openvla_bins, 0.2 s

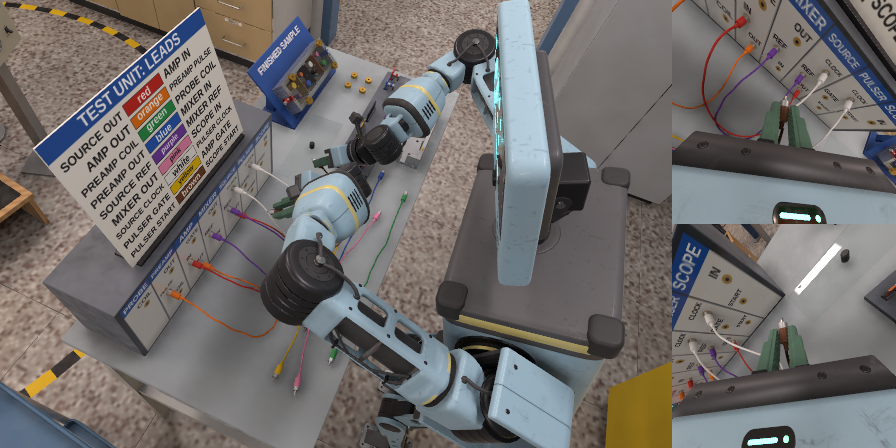R -40 -162 1186, -72 10 69, 66 -22 72, 13. L -129 -30 1028, -75 23 62, -2 -94 33, 13. Base. Camera 1895, 10 -56 -82

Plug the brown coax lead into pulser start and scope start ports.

113 123 128 127 104 111 0 124 101 137 131 141 152 0 128 128 128
